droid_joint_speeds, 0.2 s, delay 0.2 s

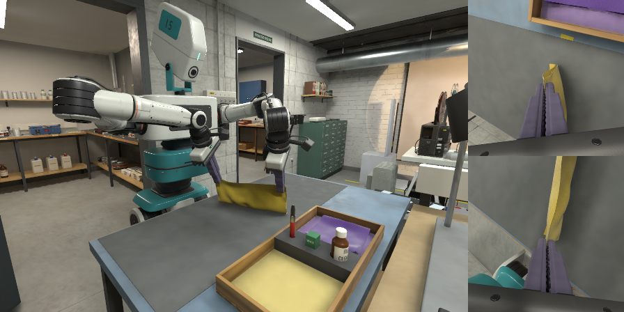R joints 102 36 -101 130 -78 53 71, 282 6 109, -11 45 -89, 30 -83 -46, 2. L joints 99 -4 -109 51 103 -108 -109, 506 88 107, -19 42 -89, 30 -84 -46, 2. Torso joints 368. Base. Camera 892 -532 364, -68 70 -20, 72 70 -1

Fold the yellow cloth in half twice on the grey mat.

[-0.08, 0.18, -0.09, 0.01, -0.08, 0.01, -0.19, 0.98, -0.15, -0.28, -0.01, -0.47, -0.08, 0.04, -0.15, 0.98, 0.000, 0.000, 0.000, 0.00]
